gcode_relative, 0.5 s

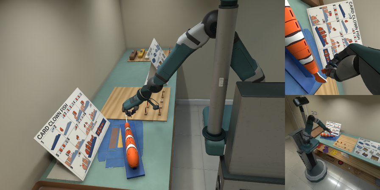R 129 567 993, 38 21 -90, -37 93 6, 0, tips 15 40 124, 23 53 125, 6 53 125. Base. Camera -716 293 1637, 83 20 -52, 17 -98 -9

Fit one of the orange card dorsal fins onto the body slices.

G91 G1 X0.0 Y0.0 Z0.0 A0.0 B0.0 C0.0 S0.4
M100 (base) -79.9 0.0 0.0
